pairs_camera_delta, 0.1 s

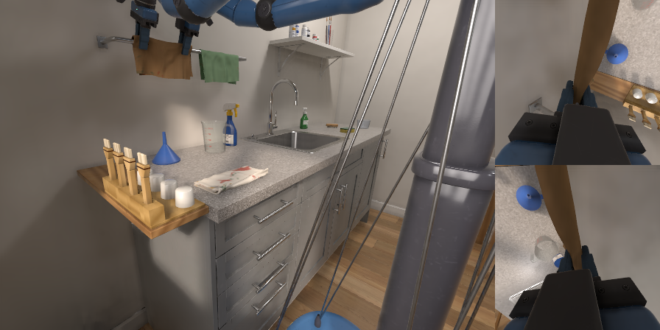R -269 -479 969, -34 76 55, -66 -61 44, 19. L -387 -441 845, -34 76 55, 66 61 -44, 19. Base. Camera 1199, 1 -95 -31

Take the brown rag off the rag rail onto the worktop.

R: position x=+2 y=-3 z=-3 rotation rx=+0.1 ry=-0.1 rz=-0.1 grip=-2 | L: position x=+2 y=-4 z=-3 rotation rx=+0.2 ry=-0.1 rz=+0.1 grip=-2
